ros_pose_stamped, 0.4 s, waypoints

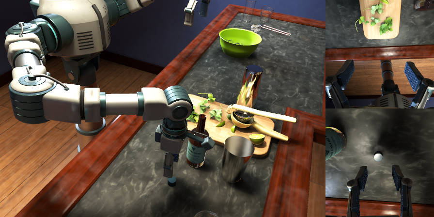R 565 -243 84, 1 0 -100, 23 -97 0, 50. L 443 98 374, 0 0 -100, 0 -100 0, 96. Camera 797 -735 700, -38 70 -61, 86 51 5
right_pose: {position: {x: 0.5648, y: -0.2429, z: 0.0835}, orientation: {x: -0.993, y: -0.114, z: -0.003, w: 0.001}}
right_gripper: {position: 0.0504}
left_pose: {position: {x: 0.4430, y: 0.0981, z: 0.3737}, orientation: {x: -1.000, y: -0.001, z: 0.001, w: 0.001}}
left_gripper: {position: 0.0960}

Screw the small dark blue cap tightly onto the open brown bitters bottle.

right_pose: {position: {x: 0.5649, y: -0.2420, z: 0.0768}, orientation: {x: -0.993, y: -0.114, z: -0.007, w: 0.002}}
left_pose: {position: {x: 0.4425, y: 0.0976, z: 0.3744}, orientation: {x: -1.000, y: -0.001, z: 0.000, w: 0.000}}
